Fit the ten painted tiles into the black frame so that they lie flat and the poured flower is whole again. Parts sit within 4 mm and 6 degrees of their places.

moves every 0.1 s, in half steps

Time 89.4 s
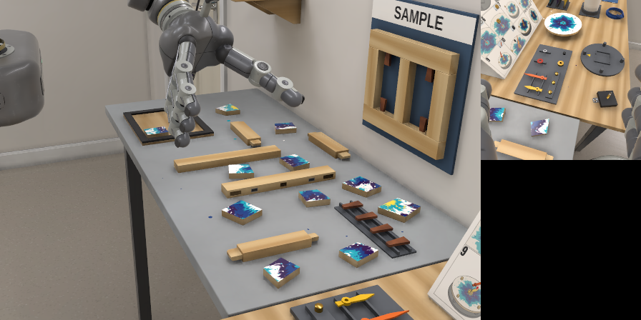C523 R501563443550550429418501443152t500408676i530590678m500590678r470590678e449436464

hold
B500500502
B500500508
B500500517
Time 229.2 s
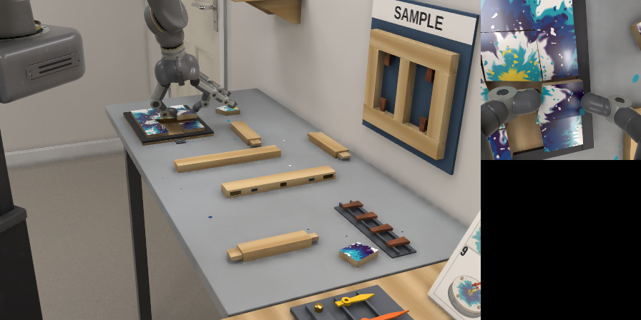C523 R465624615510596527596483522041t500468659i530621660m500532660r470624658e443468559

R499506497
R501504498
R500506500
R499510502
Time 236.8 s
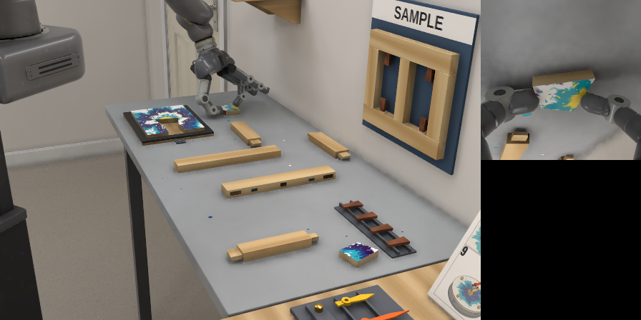C523 R494631642534592481575485564042t500465658i530625656m500531660r470622659e436515578

hold
R491490495
R482476492
R469458486502498501500
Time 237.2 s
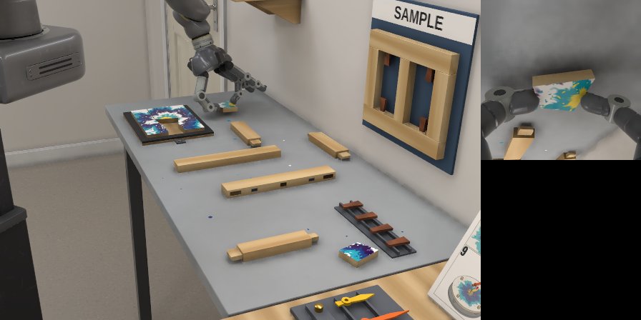C523 R492629641534592481575485564042t500465658i530626656m500531660r470622660e434510578

R461448479503496503500
R458444475508490507500
R457450471512484508500
R458454467516476509500
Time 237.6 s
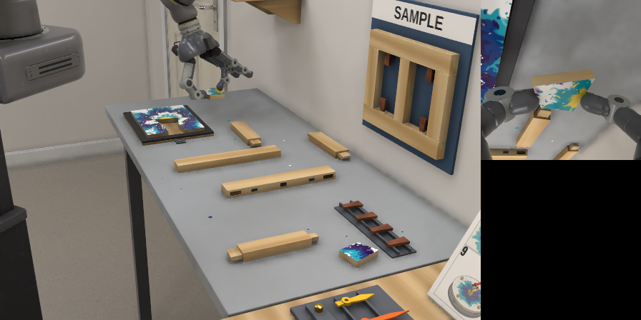C523 R481616635531595493569483571042t500465658i530626656m500531660r470622660e431487574

R457460465519468513500
R456464460520460511500
R456470456518450508500
R454476455513444506500
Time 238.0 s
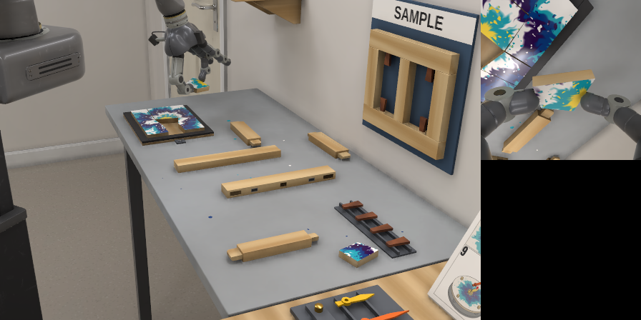C523 R471608626523596516542475587042t500465658i530626655m500531660r470622660e433465561

R456484456504440499500
R459494457498436493500
R461506458492436487500
R468514462490444484500
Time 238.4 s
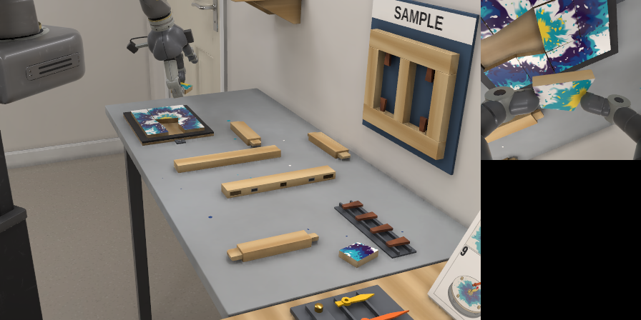C523 R462608617520595525494476597042t500465658i530626655m500531660r470622660e431457555

R473520472492454485500
R478524476494464485500
R480528477496468486500
R482538479500472487500
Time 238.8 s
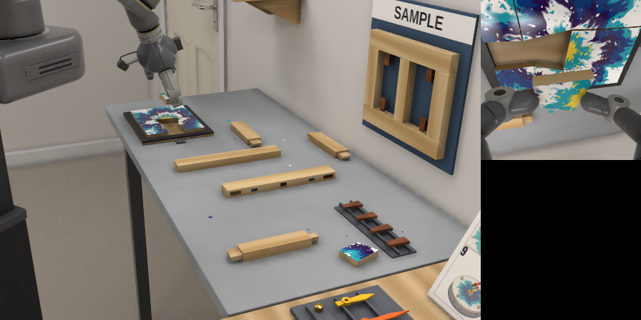C523 R457614612522593528464481591042t500465658i530626655m500531660r470622660e416458560

R485550480502478488500
R493548489501486490500
R497538495500494494500
R501524496
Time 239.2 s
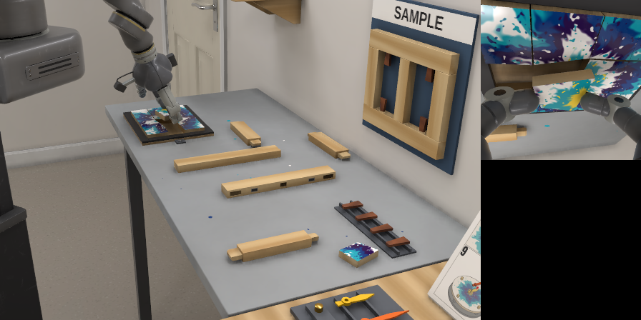C523 R456623609525592530454483587042t500465658i530626655m500531660r470622660e399470570

R501510498
hold
hold
R500502500503500499500
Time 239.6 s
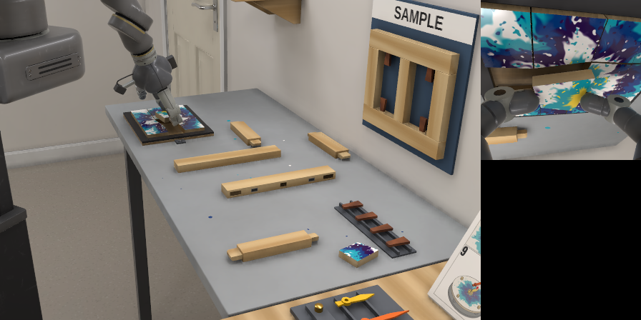C523 R456624609525592531455483587042t500465658i530626655m500531660r470622660e398472570

R497506501503500497500
hold
R497504501
R501508498
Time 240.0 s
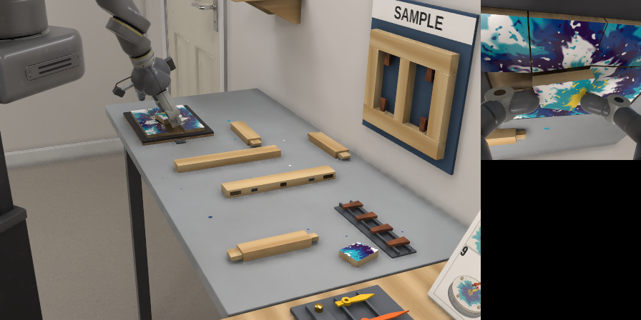C523 R455625610526591532454483587042t500465658i530626655m500531660r470622660e395474571

R501510498
R500512500
R499514502
R499510502500502500500
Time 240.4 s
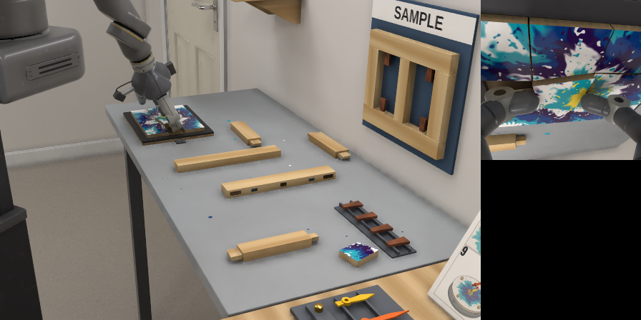C523 R455628610526591532454483587042t500465658i530626655m500531660r470622660e394477573

R499502502500504500500
hold
R500500500
hold
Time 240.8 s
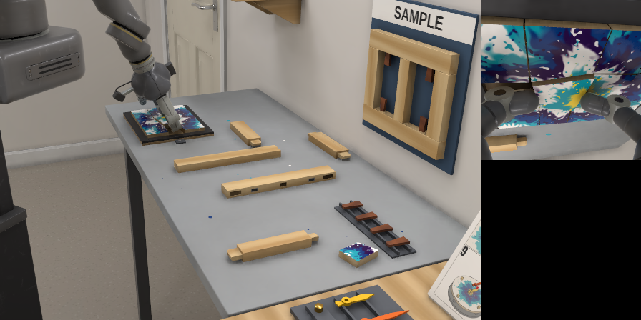C523 R455628610527591531456483588042t500465658i530626655m500531660r470622660e394477573

hold
Rt500509496m500486494
Rt500503499m500495498r500501499
Rt500499500m500501500r500501500
Rt500497500m500502500
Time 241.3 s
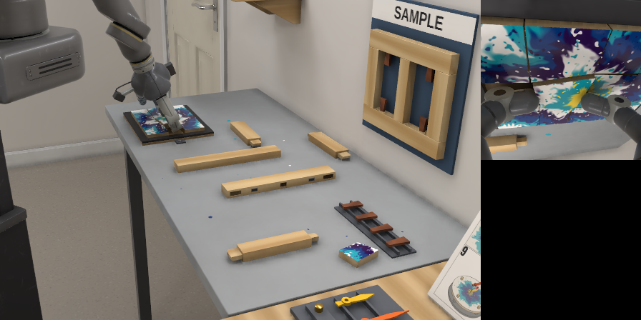C523 R455628610527591531456483588043t500465658i530626655m500531661r470621660e394478573

Rt500496500m500504500r500501499
Rr500500501
Rt500499500r500501499
Ri500499501r500502499
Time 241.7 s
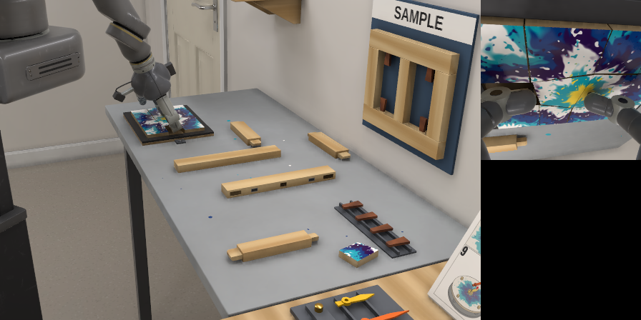C523 R455628610527591531456483588049t500462658i530626655m500535661r470621660e394477573

Rt500501500r500502498
hold
hold
R501486496r500501499
